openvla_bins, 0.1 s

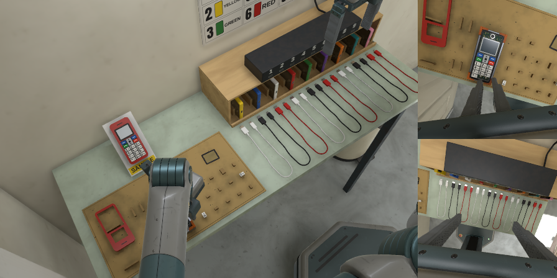R 348 -258 873, 7 53 85, 80 -54 27, 128. L -54 207 880, 7 53 85, 53 -74 42, 22. Base. Camera 904, -7 -53 -85

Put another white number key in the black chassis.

128 128 128 128 128 128 255 133 124 130 126 111 101 45 128 128 128
